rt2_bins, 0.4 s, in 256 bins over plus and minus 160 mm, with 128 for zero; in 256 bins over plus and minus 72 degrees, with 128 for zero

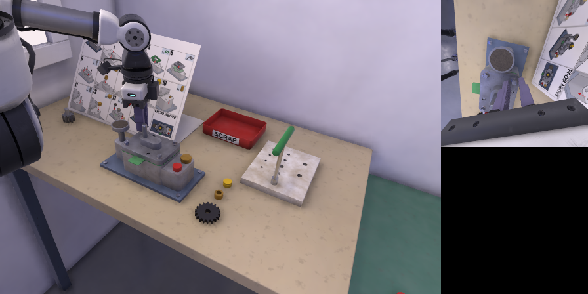R 622 118 111, 0 0 -100, 90 43 0, 19. Base. Camera 124 -336 517, 74 34 -58, 46 -88 7

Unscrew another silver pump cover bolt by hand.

0 123 130 138 128 128 80 210 128 128 128
